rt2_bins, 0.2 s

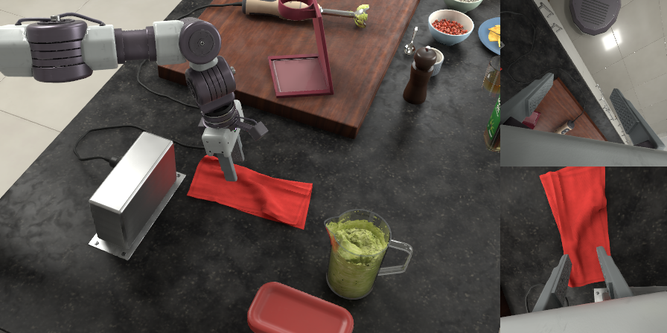R 631 -515 57, 17 -12 -98, -58 -81 0, 45. L 446 -14 317, 0 0 -100, 0 100 0, 104. Camera 325 -1323 1025, 26 62 -74, 93 -36 2

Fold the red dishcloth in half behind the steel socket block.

0 130 126 129 125 127 127 145 128 128 128 128 128 128 0
